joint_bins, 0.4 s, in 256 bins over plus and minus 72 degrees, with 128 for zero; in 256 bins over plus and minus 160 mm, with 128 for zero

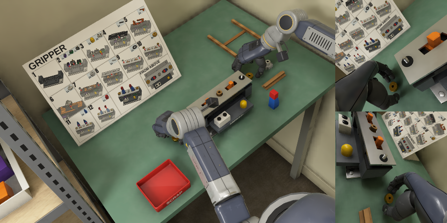R joints 35 46 -47 58 58 -66 -47, 609 -226 19, 0 0 -100, 71 71 -1, 35, tips 15 22 124, 24 72 125, 7 73 125, -10 41 61, -22 40 55. L joints -10 27 -5 77 -8 -67 16, 589 102 18, 0 0 -100, -100 0 0, 36, tips 14 -22 124, 24 -73 125, 6 -72 125, -10 -41 62, -22 -40 56. Torso joints 596. Base. Camera 37 369 940, 55 -26 -79, -60 -79 -16

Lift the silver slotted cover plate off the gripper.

132 136 127 142 130 114 140 96 128 129 128 128 127 128 128 128 128 128 127 131 128 128 130 127 138 128 141 129 106 125 123 128 133 128 128 124 128 129 123 128 128 128 129 128 128 130 128 128 128 128
